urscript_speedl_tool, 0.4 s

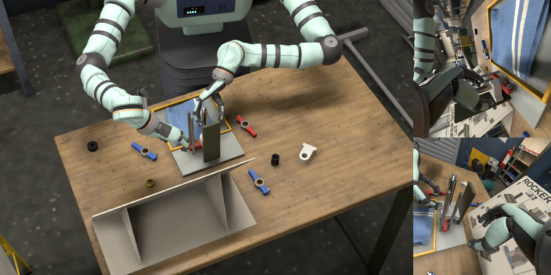R -104 1397 1057, 10 97 24, 93 0 -37, 43, tips 13 11 105, 18 67 105, 3 67 105. L 1 1451 1182, 21 64 -74, 96 1 27, 45, tips 12 -19 104, 18 -78 106, 4 -75 105. Base. Camera 1549, -1 79 61, 100 1 0

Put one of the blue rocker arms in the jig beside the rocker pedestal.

speedl(in_tool([0.001, 0.002, 0.000, 0.00, 0.00, 0.00]), a=5) # right
rq_move(120) # right
set_thumb([0.000, 0.000, 0.000]) # right
set_index([0.000, 0.000, 0.000]) # right
set_middle([0.000, 0.000, 0.000]) # right
speedl(in_tool([-0.097, 0.138, 0.069, -0.09, 0.60, -0.09]), a=5) # left
rq_move(112) # left
set_thumb([-0.002, 0.000, 0.000]) # left
set_index([0.000, 0.000, 0.000]) # left
set_middle([0.000, 0.000, 0.000]) # left
set_base([0.000, 0.000, 0.000])
